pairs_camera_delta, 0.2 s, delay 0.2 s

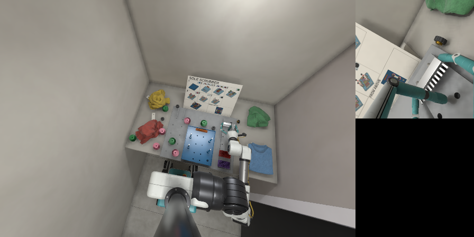R 429 29 1154, 20 -60 78, -10 78 62, 103, tips 0 53 154, 53 29 200, -51 31 200. Base. Camera 1919, 0 -40 -91

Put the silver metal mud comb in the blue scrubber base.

position x=+0 y=-2 z=-5 grip=-15 thumb thumb_x=+0 thumb_y=+0 thumb_z=+0 index index_x=-20 index_y=-3 index_z=+0 middle middle_x=+19 middle_y=-3 middle_z=-1 | base forward=+0 left=+0 turn_left=+0.0
